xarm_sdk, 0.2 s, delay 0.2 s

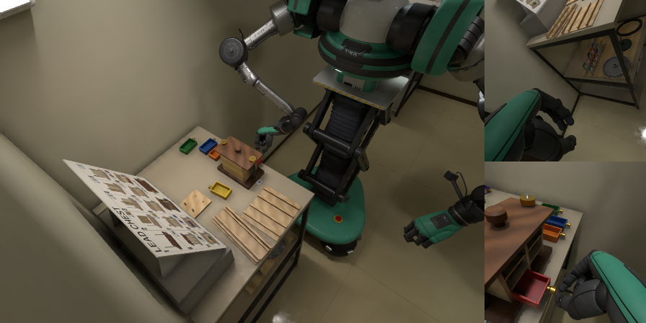R 328 -193 835, 46 2 -89, 3 -100 -1, 0, tips 15 38 124, 16 56 126, 7 43 74, -10 40 66, -22 40 59. L 306 409 845, 0 0 -100, -80 60 0, 13, tips 15 -33 124, 24 -61 125, 7 -61 125, -10 -40 66, -21 -39 60. Base. Camera 862 297 1672, -41 -48 -78, -67 74 -9
right.set_servo_cartesian([327.7, -192.9, 835.0, -179.3, -27.7, 1.3])
right.set_gripper_position(0)
right.move_thumb(15.0, 37.9, 124.2)
right.move_index(16.0, 56.3, 125.9)
right.move_middle(6.5, 43.2, 74.3)
right.move_ring(-9.9, 40.0, 66.0)
right.move_little(-21.5, 39.5, 59.5)
left.set_servo_cartesian([305.9, 408.8, 844.7, -179.8, 0.1, -127.2])
left.set_gripper_position(117)
left.move_thumb(14.7, -32.6, 124.2)
left.move_index(23.8, -60.7, 125.0)
left.move_middle(6.5, -60.9, 124.9)
left.move_ring(-9.6, -40.2, 66.0)
left.move_little(-21.3, -39.5, 59.7)
base.move(0.0, 0.0, 0.0)

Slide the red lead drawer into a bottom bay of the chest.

right.set_servo_cartesian([336.7, -192.2, 835.4, -179.3, -27.7, 1.3])
right.move_thumb(14.8, 38.0, 124.5)
right.move_index(16.0, 56.0, 125.5)
right.move_middle(6.5, 43.2, 74.4)
right.move_ring(-9.9, 39.9, 65.6)
right.move_little(-21.7, 39.4, 58.8)
left.move_thumb(14.7, -32.6, 123.9)
left.move_index(24.4, -61.4, 125.3)
left.move_ring(-9.7, -40.3, 66.0)
left.move_little(-21.2, -39.4, 59.7)
base.move(0.0, 0.1, 0.0)
